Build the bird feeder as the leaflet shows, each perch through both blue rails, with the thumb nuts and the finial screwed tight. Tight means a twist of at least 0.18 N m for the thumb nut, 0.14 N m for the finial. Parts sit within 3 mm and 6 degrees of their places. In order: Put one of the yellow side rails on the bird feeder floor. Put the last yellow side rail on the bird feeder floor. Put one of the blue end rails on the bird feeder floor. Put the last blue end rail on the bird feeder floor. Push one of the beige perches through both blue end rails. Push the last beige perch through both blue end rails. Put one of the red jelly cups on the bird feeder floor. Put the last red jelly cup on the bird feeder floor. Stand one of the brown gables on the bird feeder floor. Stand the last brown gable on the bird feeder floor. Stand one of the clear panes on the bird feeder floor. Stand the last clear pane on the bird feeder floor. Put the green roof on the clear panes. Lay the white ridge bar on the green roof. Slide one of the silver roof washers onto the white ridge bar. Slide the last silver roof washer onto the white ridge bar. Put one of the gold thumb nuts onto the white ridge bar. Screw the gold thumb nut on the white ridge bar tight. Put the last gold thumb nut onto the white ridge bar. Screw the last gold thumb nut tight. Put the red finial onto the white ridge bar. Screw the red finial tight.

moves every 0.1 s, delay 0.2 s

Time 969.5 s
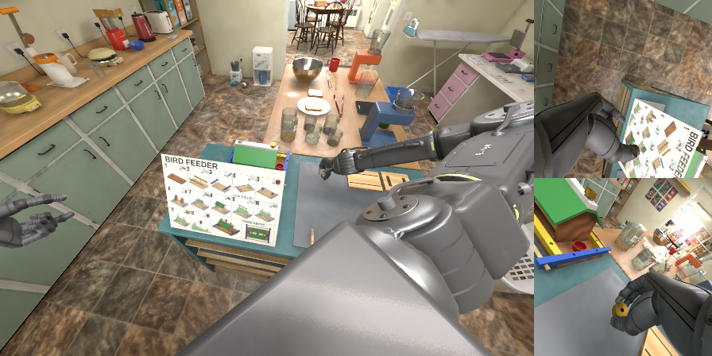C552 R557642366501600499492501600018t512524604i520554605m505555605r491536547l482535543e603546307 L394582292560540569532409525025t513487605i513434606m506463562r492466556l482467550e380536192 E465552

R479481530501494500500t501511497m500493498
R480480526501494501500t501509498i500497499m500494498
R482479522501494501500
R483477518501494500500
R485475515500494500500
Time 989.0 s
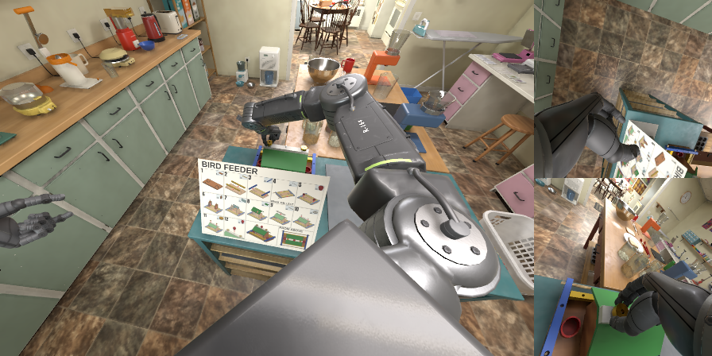C552 R502627397500600500569500573017t513522605i520551605m505553606r492534548l482535543e543551340 L394581292560540569532409525025t513487605i513434606m506463562r492466556l482467550e380535192 E465552

Ri500498499
Rr499501499
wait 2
Rt500506499i500499500m500496499
Rt499500500i499500500m500499500r501500500
Rt500499500i500501500m500501500
Rt500498500i500502500m500501500
Rt500498500i500503500m500502500
Rt500497500i500503500m500503500
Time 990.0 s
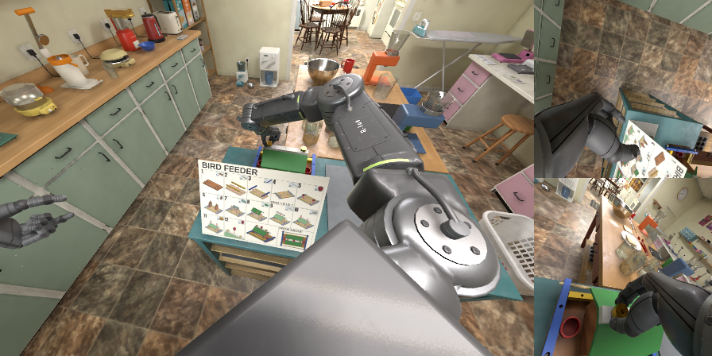C552 R502628397500600500570500571021t512520605i520552605m506555606r492536547l482535543e542552340 L394582292560540569532409525025t513487605i513434606m506463562r492466556l482467550e380536192 E465552

Rt500493500i500509500m500511499r499500502l500498502
R501499499t500492500i500511500m500511499r499499503l500499502
Rt500495500i500510501r500498506l500498505
hold
Rr500500503l500500503
Ri500501500r500500503l501500503
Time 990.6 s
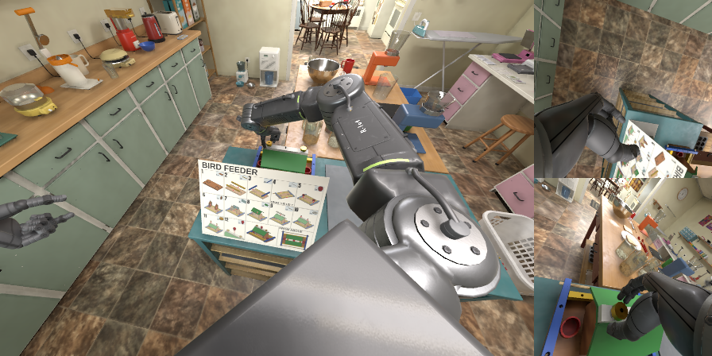C552 R502628397500600500570500571040t512513605i520564605m506566605r491535550l482534545e542552340 L394582292560540569532409525025t513487605i513434606m506463562r492466556l482467550e380536192 E465552

R501499499500495500500
R500499499500486500500
R500499499500472500500
R500499498500458500500
R501499498500449500500
